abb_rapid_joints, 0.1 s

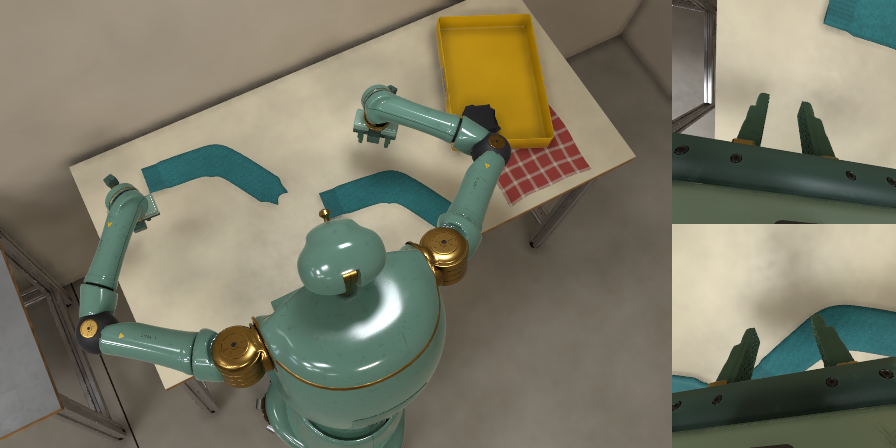R joints 83 58 -75 103 115 -113 120, 504 -321 912, 4 -4 -100, -63 -77 0, 58. L joints 83 56 -72 98 105 -102 69, 560 319 929, 23 -1 -97, -5 -100 0, 33. Torso joints 280. Base. Camera -257 255 2679, 31 -20 -93, -46 -89 3
T_ROB_R: MoveAbsJ [83.1,57.7,-75.1,102.8,115.0,-112.9,119.9], vmax, fine, tool0;
T_ROB_R: g_MoveTo 58.1;
T_ROB_L: MoveAbsJ [83.3,55.9,-72.3,97.7,105.2,-102.0,68.9], vmax, fine, tool0;
T_ROB_L: g_MoveTo 32.9;
Set_torso [280.0];
Set_base [0.0,0.0,0.0];

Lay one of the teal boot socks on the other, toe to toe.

T_ROB_R: MoveAbsJ [85.3,50.0,-78.0,101.9,115.7,-113.6,131.2], vmax, fine, tool0;
T_ROB_R: g_MoveTo 52.1;
T_ROB_L: MoveAbsJ [82.3,51.6,-71.5,93.2,100.1,-98.6,66.4], vmax, fine, tool0;
Set_base [0.0,-0.1,0.0];
